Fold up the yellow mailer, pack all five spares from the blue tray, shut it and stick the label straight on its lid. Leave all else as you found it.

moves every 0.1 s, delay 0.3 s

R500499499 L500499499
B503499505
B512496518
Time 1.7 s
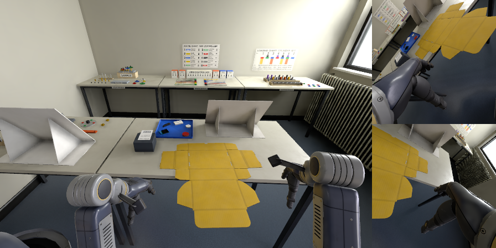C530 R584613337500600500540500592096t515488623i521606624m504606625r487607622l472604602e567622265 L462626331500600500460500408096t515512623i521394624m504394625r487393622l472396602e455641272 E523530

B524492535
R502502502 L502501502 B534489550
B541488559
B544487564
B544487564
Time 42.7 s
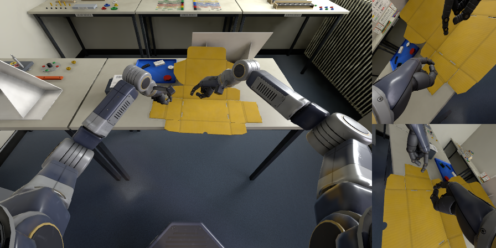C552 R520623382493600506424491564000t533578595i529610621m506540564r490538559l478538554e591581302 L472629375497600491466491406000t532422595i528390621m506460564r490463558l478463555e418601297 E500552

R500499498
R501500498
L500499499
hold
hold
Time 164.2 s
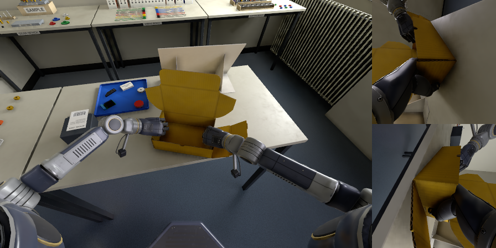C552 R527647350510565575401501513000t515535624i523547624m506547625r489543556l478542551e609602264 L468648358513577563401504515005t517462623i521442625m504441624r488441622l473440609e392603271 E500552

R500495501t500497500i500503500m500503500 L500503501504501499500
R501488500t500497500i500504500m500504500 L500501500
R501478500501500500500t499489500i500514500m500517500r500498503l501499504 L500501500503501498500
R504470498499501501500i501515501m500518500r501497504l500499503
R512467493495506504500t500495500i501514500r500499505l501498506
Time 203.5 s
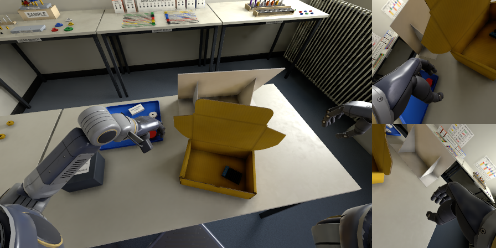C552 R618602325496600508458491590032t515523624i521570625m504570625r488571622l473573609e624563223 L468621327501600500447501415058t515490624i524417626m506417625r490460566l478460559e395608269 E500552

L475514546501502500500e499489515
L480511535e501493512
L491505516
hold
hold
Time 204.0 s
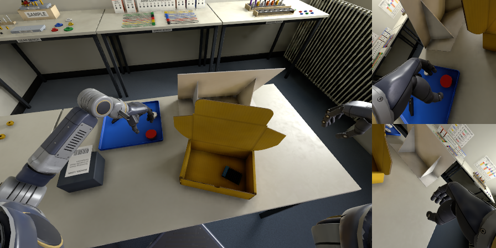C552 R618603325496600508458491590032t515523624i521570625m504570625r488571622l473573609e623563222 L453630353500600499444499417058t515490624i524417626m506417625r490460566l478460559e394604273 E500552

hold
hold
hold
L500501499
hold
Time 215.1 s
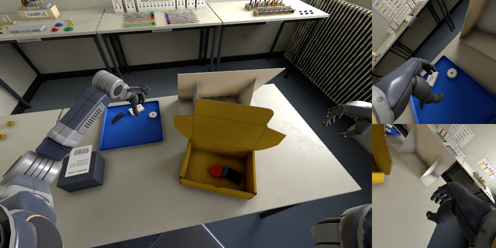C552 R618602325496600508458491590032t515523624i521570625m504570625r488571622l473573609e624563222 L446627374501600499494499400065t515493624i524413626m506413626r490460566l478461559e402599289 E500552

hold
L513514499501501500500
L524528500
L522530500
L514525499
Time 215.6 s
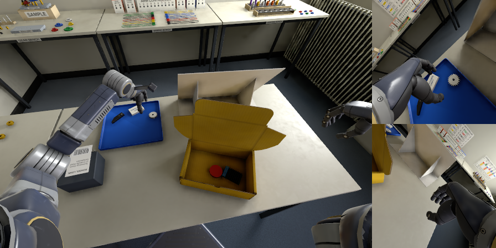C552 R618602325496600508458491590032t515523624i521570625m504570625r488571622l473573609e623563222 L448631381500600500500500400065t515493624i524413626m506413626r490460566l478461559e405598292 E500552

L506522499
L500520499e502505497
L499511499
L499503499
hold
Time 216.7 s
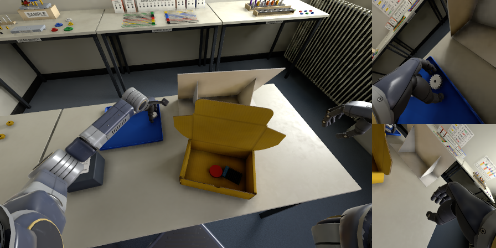C552 R618602325496600508458491590032t515523624i521570625m504570625r488571622l473573609e623563222 L457648381500600501500501400061t515491624i524415626m506415625r490460566l478461559e411605291 E500552

Lt500496500m500505500
Lt500496500i500505500m500505500
Lt500496500i500505500m500505500
Lt500496500i500506500m500505500
L499499499t500496500i500506500m500505500
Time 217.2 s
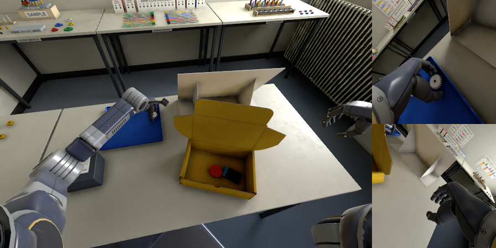C552 R618602325496600508458491590032t515523624i521570625m504570625r488571622l473573609e623563222 L457648381500600500500500400049t515486624i524421626m507422625r490460566l478461559e411605291 E500552

L498493499t500496500i500506500m500505500
L499485499t500496500i500506500m500505500
L499473499t500501500i500506500m500500499
L499464499t500498500i500502500m500501500
L499460499t501489498i499504498m500505498r500499499e495482511
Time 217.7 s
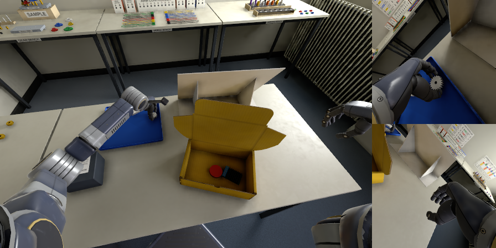C552 R618602325496600508458491590032t515523624i521570625m504570625r488571622l473573609e623563222 L457646381500600500500500400038t515482625i524429626m507428626r490460566l478461559e411604291 E500552

L500462499t502479496i499508498m499509498r500500497l501500497
L499476499t502478495i499509497m499510497
L499492499t501479495i499511498m499510497r500500497
Lt501479495i498512497m500511496r500500497l501499498
Lt501478495l501499498
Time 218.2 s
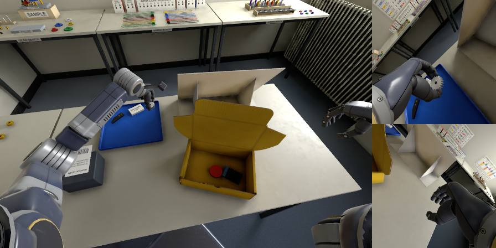C552 R618602325496600508458491590032t515523624i521570625m504570625r488571622l473573609e623563222 L457628381500600501500501400035t515480624i524431626m506430625r490460564l479461558e408597295 E500552

L498498495500501500500r500500497l500500498
L494492474500506500500t502477495l500500498
L490486451500511500500t502476494m500512496r500499497l500500498e475511470
L492485440500512500500i499512497l500499498e475512465
L500488439500511500500e481512467
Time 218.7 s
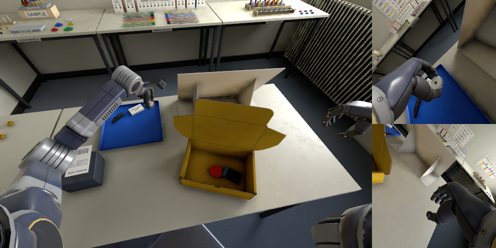C552 R618603324496600508458491590032t515523624i521570625m504570625r488571622l473573609e623563222 L457626379500600500498500400035t515480624i524431626m506430625r490460560l479460554e408597295 E500552

L511492441500510500500e489512473
L520496441499510500500i498512497r499499499l500499499e495513479
L525498442498509500500e500512484
L527498443499508500500e503510489
L532498448499508500500r500499499e507507499
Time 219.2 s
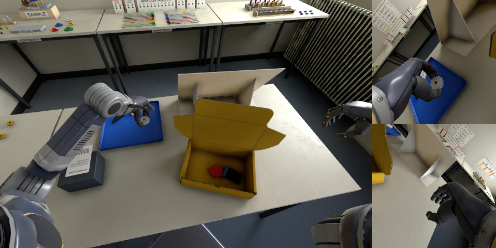C552 R618603325496600508458491590032t515523624i521570625m504570625r488571622l473573609e624563222 L458620348500600502477502403034t515480624i525431626m506430625r490459557l479459552e398604278 E500552

L538499455499508500500e513505512
L547500467499508500500e523502528
L554501477499507500500e533499540
L558502483499506500500e542496543
L560502486500506500500e548494541
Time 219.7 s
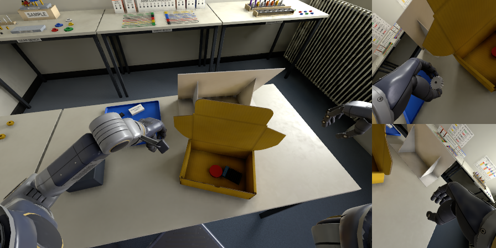C552 R618603325496600508458491590032t515523624i521570625m504570625r488571622l473573609e624563223 L476620321500600501463501407034t515480624i524431626m506430625r490458556l478458551e400609275 E500552

L561501487500507499500e552492535
L561502487500507499500e553492528
L556505487500506499500e549493519
L548511489500505499500e540497510
L532524493e521505499
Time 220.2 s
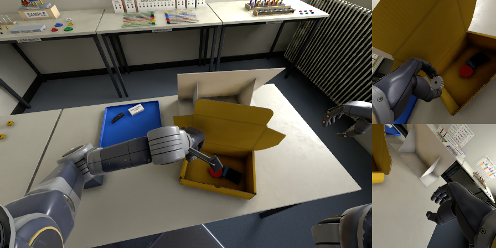C552 R618603325496600508458491590032t515523624i521570625m504570625r488571622l473573609e623563222 L509621313500600500452500413034t515480624i524431626m506430625r490458556l478458551e424606297 E500552

L516535496501502499500e503512490
L505539498e493515486
L500537499e490515486
L499529499e492511489
L499520499
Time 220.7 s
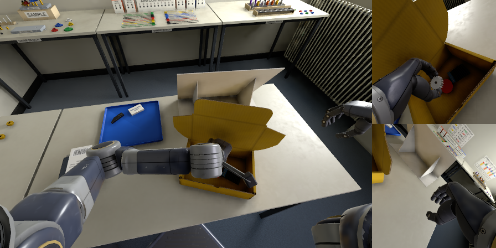C552 R618603325496600508458491590032t515523624i521570625m504570625r488571622l473573609e623563222 L528633309500600501446500416034t515480624i524431626m506430625r490458556l478458551e440607300 E500552

L499510499
hold
hold
hold
Lt501488498i499506499m500506499
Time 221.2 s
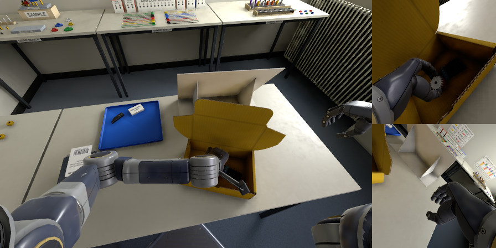C552 R618603325496600508458491590032t515523624i521570625m504570625r488571622l473573609e623563222 L528645309500600501446501416034t515480624i524431626m506430625r490458556l478458551e437612295 E500552

Lt500499500i500501500m500501500
Lt500502500i500499500m500499500
Lt500503500i500497500m500497500
Lt500503500i500496500m500496500
Lt500507500i500490500m500491500r500501502l500501501
Lt500509500i500487500m500489500r500503503l500500503
Lt500506500r500501506l500501503
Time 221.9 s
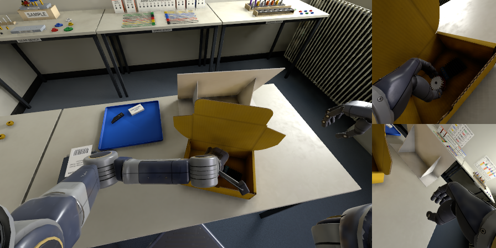C552 R618603325496600508458491590032t515523624i521570625m504570625r488571622l473573609e623563222 L528645309500600501446501416039t515483625i524430626m506428625r490458556l478458551e437612295 E500552

Lr500501504l501503504
Li499499500r500500503l501502505
L499495499r500500502l500500503
L499486499r500500502l500499503
L499472499r500500502l500500502
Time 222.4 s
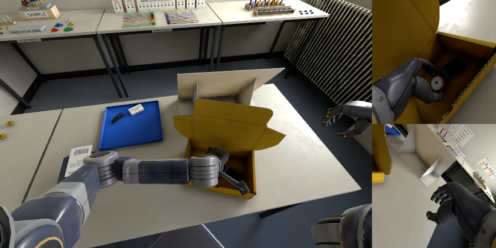C552 R618603325496600508458491590032t515523624i521570625m504570625r488571622l473573609e623563222 L528645309500600501446501416060t515491625i524416626m507417626r490460561l478460555e437612295 E500552

L499458499r500500502e512483517
L493454500500499500500r500500502
L483460502500497500500
L469473505500494500500
L455486508500490500500e471501494
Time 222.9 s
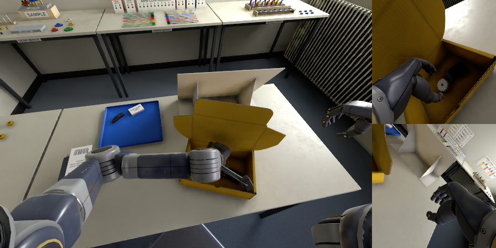C552 R618603325496600508458491590032t515523624i521570625m504570625r488571622l473573609e623563222 L528636309501600501446501416060t515491625i524416626m507416626r490460564l478461559e440608299 E500552

L445494509500488501500e461505487
L441498510500488501500e457508480
L441499510499488500500e456509474
L441499510499488500500e458507470
L442498511500488501500e461505467
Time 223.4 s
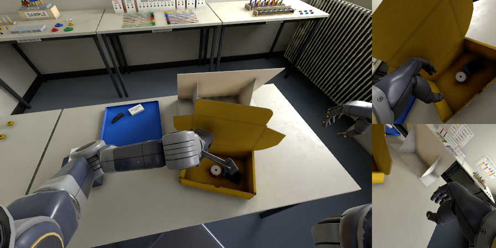C552 R618603325496600508458491590032t515523624i521570625m504570625r488571622l473573609e623563222 L512620312501600501456501410060t515491625i524416626m507416626r490460566l478461560e429606299 E500552

L443498514500488501500e466504465
L446500519500488501500e471502467
L449501525500488501500e476499473
L452501532500489500500e482497480
L455501537500489500500e487495488
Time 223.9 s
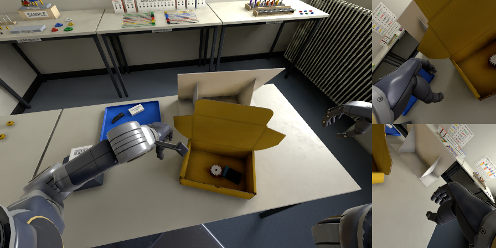C552 R618602325496600508458491590032t515523624i521570625m504570625r488571622l473573609e623563222 L481619318501600501478501402060t515491625i524416626m507416626r490460566l478461560e407610281 E500552

L456501540501489500500e490493494
L456502540501489500500
L456502539500489501500
L457501539500489501500
L458502540501489500500e495489509
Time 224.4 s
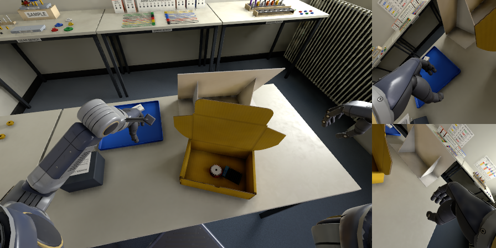C552 R618602325496600508458491590032t515523624i521570625m504570625r488571622l473573609e623563222 L454620336500600500500500400060t515491625i524416626m507416626r490460566l478461560e397608271 E500552

L460503541501489500500e497488512
L468506542501486500500e503489519
L481512543501482501500e511490528
L494517545501478501500e520491535
L505521546501474501500e531490542
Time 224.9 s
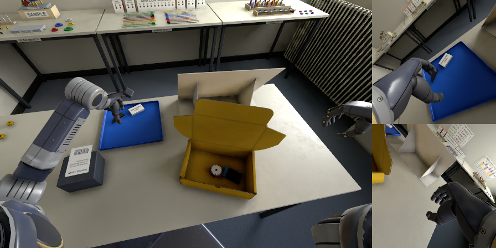C552 R618602325496600508458491590032t515523624i521570625m504570625r488571622l473573609e624563222 L428622361500600500522499403060t515491625i524416626m507416626r490460566l478461560e394603275 E500552

L509518536501479501500e529491534
L506509516502490501500
L502501502
hold
hold
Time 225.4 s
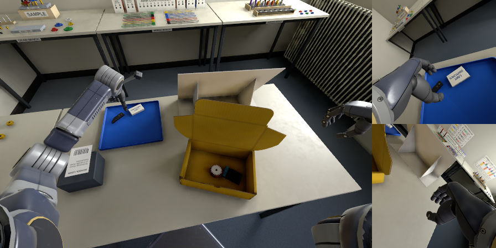C552 R618603325496600508458491590032t515523624i521570625m504570625r488571622l473573609e623563222 L425631384500600499558499418060t515491625i524416626m507416626r490460566l478461560e405597293 E500552

hold
hold
L501501500
hold
hold
